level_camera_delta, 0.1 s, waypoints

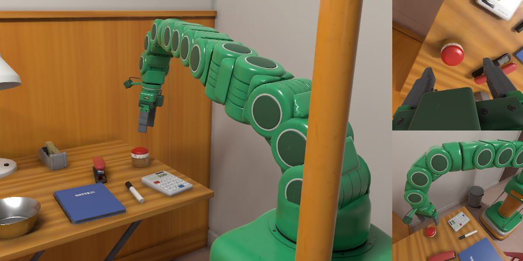R -164 433 1480, -13 99 -4, -16 -6 -98, 84. Camera 584, 1 29 96, 100 -2 0

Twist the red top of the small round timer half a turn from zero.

done
